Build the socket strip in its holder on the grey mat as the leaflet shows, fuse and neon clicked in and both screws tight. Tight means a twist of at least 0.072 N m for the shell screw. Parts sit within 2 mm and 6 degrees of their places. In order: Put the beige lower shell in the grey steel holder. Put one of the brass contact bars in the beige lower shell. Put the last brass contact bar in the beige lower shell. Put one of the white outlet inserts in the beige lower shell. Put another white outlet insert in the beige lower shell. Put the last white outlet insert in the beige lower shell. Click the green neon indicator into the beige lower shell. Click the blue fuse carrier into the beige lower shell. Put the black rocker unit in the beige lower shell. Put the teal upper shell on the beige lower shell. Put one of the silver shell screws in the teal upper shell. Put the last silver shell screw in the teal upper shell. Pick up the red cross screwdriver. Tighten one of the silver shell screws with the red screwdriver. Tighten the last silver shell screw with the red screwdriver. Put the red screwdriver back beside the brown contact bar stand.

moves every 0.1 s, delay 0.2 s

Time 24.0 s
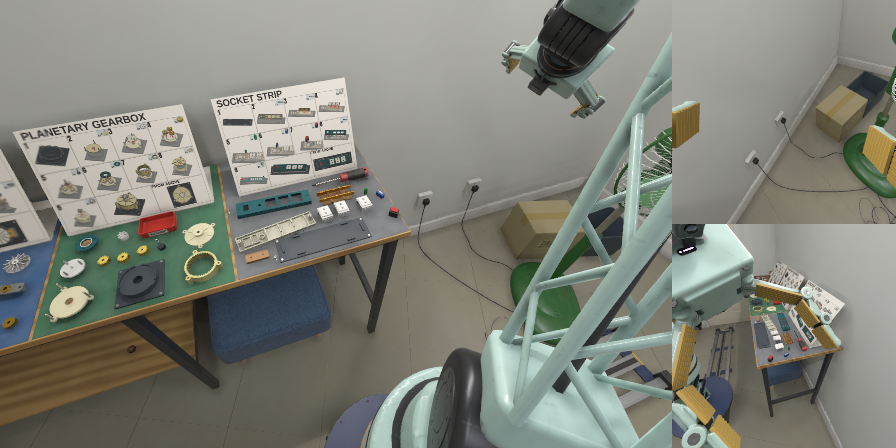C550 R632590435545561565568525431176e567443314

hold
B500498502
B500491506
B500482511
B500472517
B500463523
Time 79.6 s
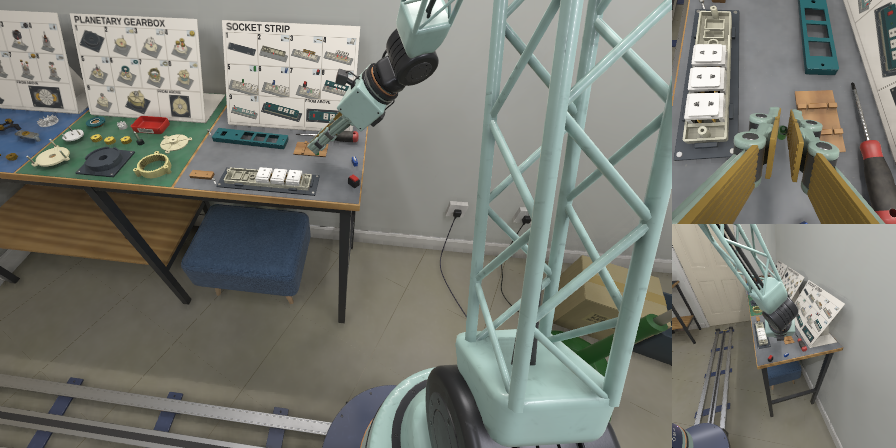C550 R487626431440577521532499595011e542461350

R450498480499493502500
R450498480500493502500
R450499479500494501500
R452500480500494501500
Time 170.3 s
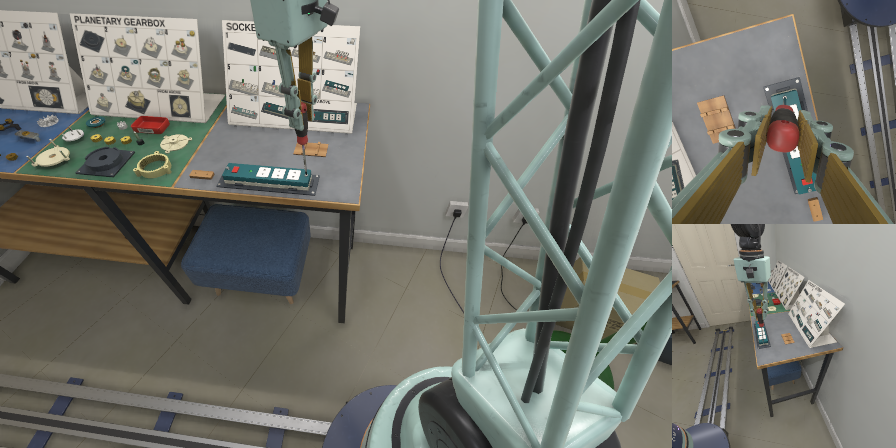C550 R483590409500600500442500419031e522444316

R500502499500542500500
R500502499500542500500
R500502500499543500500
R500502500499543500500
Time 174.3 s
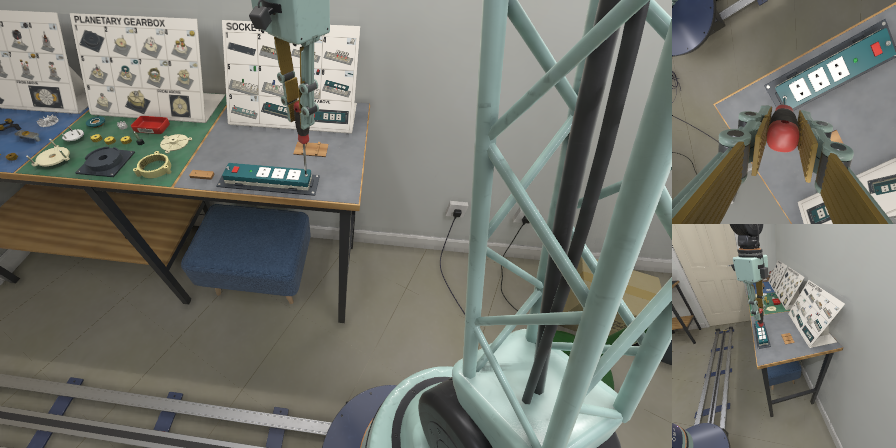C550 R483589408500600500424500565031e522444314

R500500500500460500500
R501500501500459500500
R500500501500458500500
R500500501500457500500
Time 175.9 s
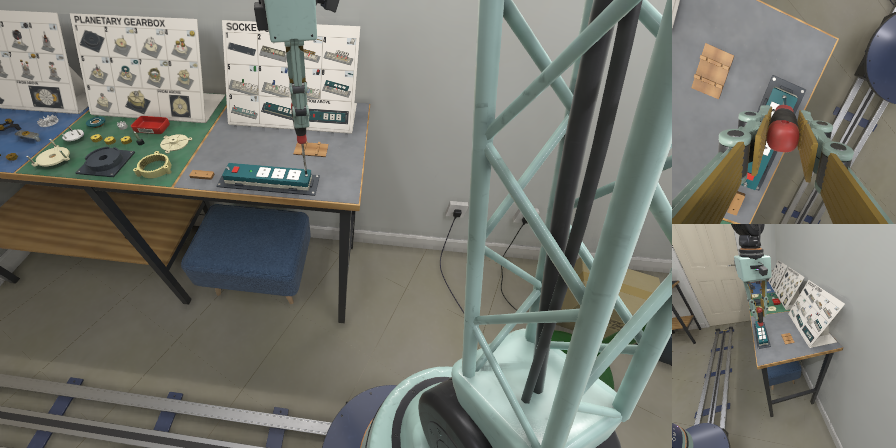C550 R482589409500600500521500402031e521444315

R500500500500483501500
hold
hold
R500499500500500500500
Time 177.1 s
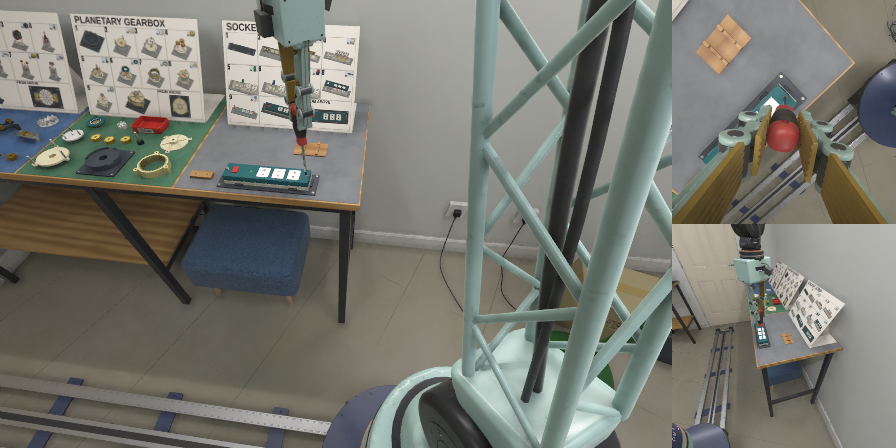C550 R482590409500600500543500410031e521445316

R501502500500542500500
R501502500500542500500
R501502500500542500500
R500502499500542499500
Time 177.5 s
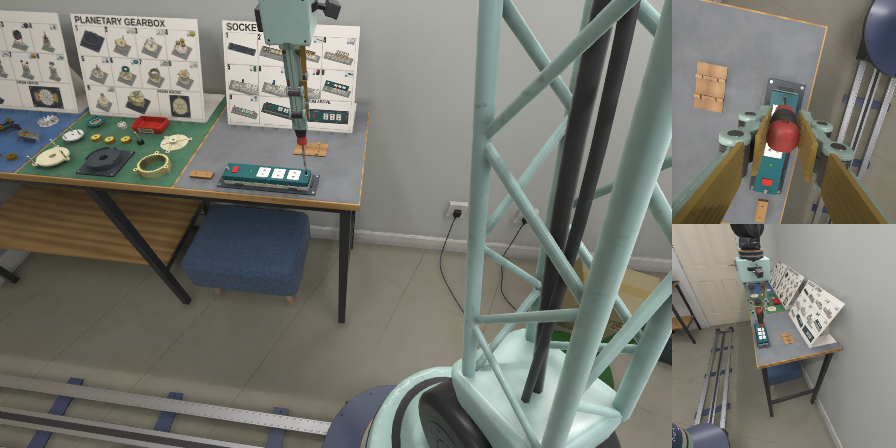C550 R483590409500600500484500401031e522444316

R500502499500541500500
R500502499500541500500
R501503499500542500500
R500503499500542500500
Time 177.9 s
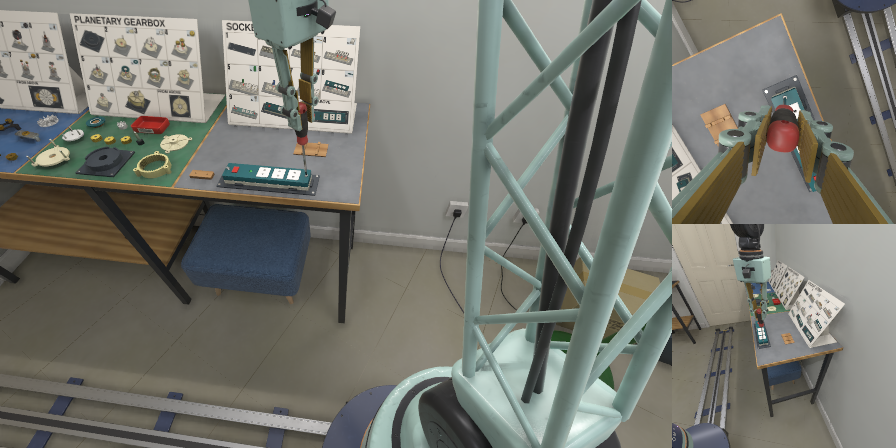C550 R483590409500600500436500423031e522444315

R500503500499541500500
R500503500499541500500
R500503499500541500500
R500503499500542500500
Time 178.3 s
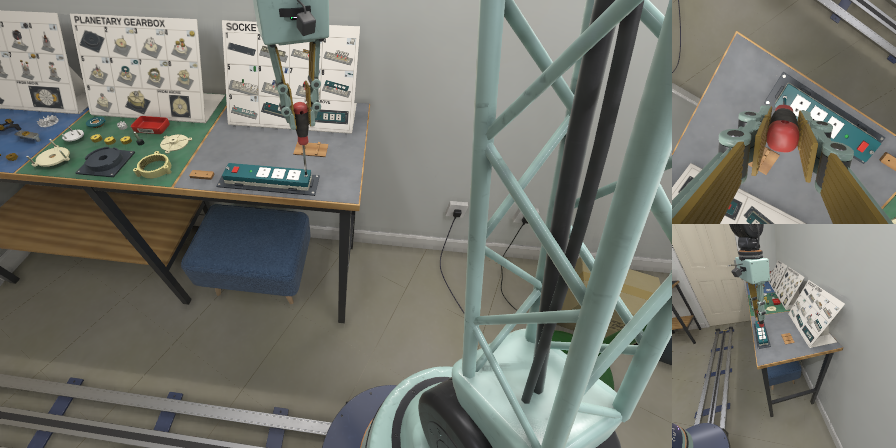C550 R483590409500600500402500479031e522444315

R500503499500542500500
R499503500499542500500
R499503500500542500500
R500503499500531500500
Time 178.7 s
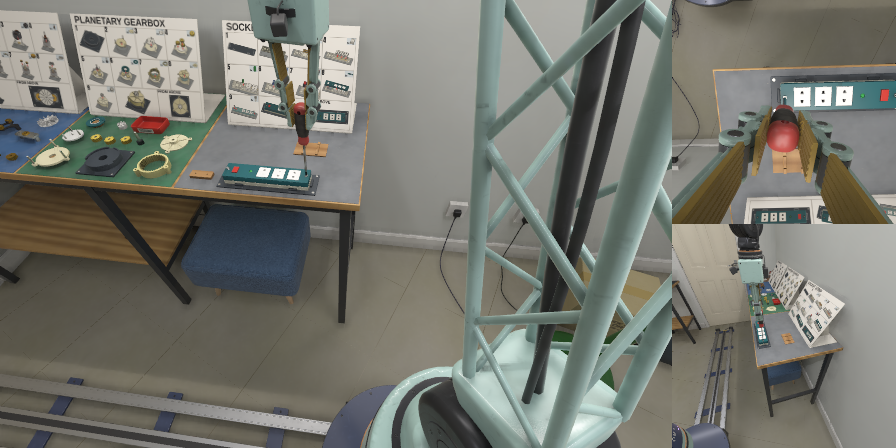C550 R483590408500600500407500538031e522444315

R500503500500515501500
hold
hold
R500502500499498500500
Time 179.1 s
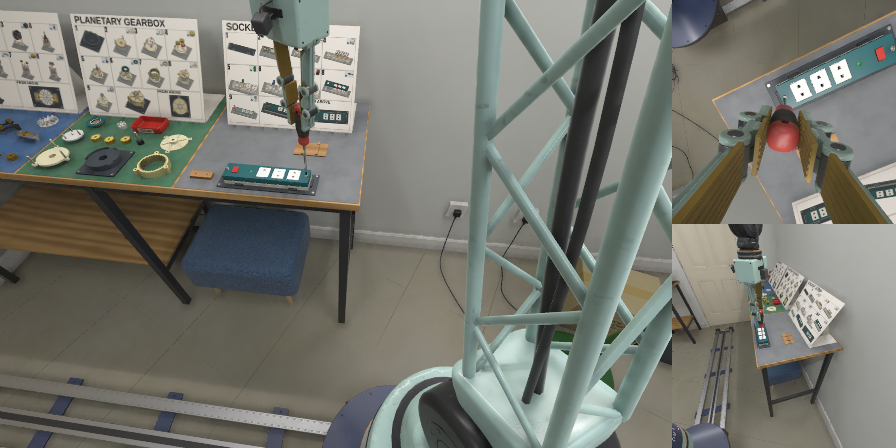C550 R482590408500600501425500566031e521444315

R500500500500494500500
R500495500
R500490500500495500500
R501491500499483500500
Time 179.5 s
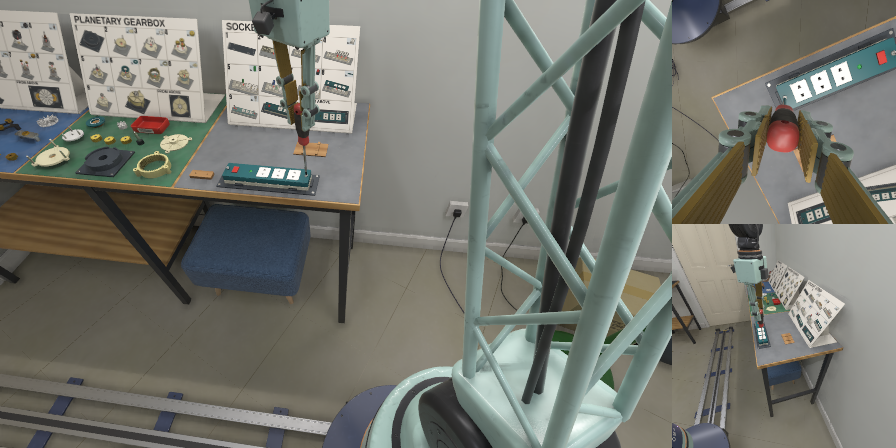C550 R482590408501600501422500562031e521444315

R501497500499468500500
R501501501499461500500
R499500501500461500500
R491498502500470500500
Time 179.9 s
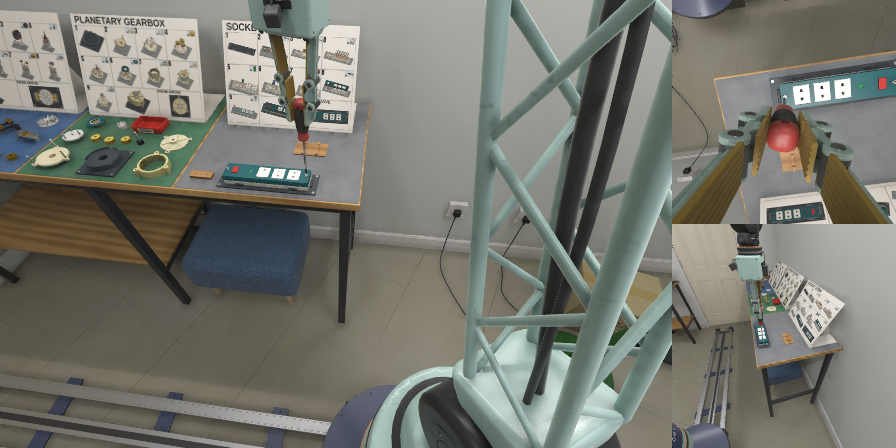C550 R483587408500600500406500535031e522444314

R479497503500481500500
R465496505500485500500
R455495506500482500500
R449495506500480500500
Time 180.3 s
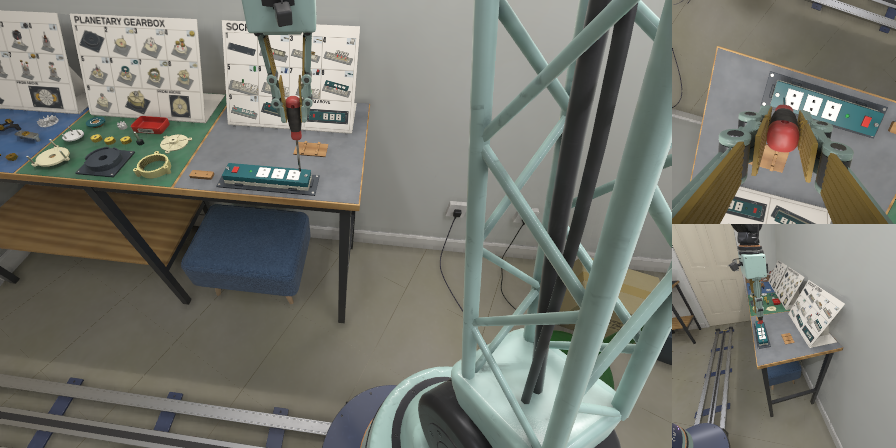C550 R477587409500600500400500497031e520444315

R448497507500480501500
R449499507500481502500
R450502507501481502500
R450504507501480502500
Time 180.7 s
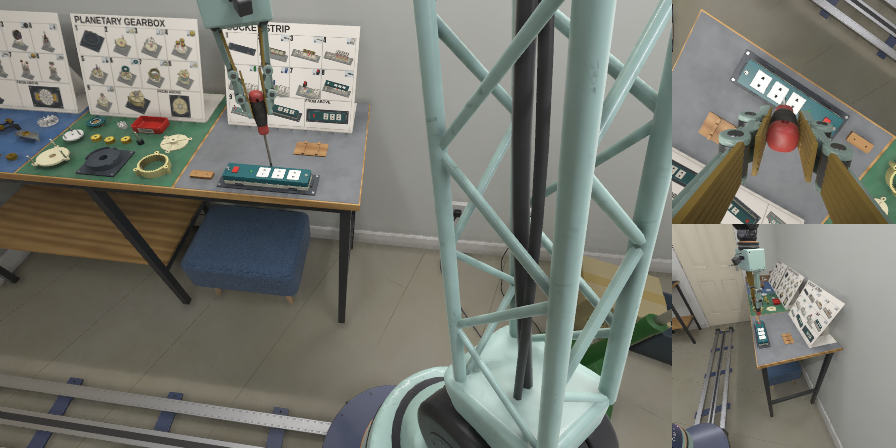C550 R456585412502600499405502468031e510448320

R450505507500480502500
R457506507500483502500
R467505505500487502500
R481503503501493503500
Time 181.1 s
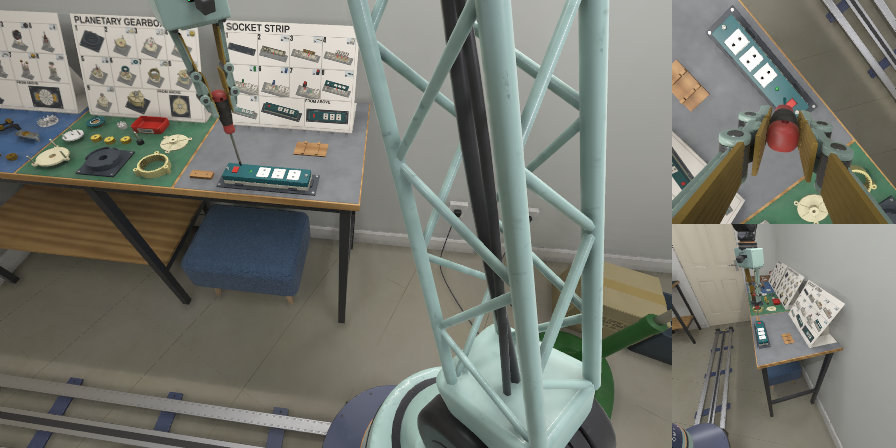C550 R436586415502600499418501443031e498455326

R493501502
hold
R501499500500500501500
hold
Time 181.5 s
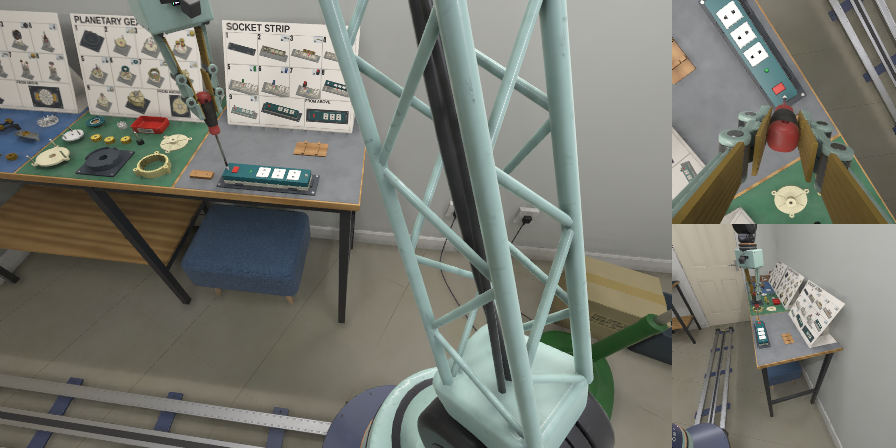C550 R428587417501600500423500436031e493458329

hold
R501501500
R501503500500499500500
R500505500
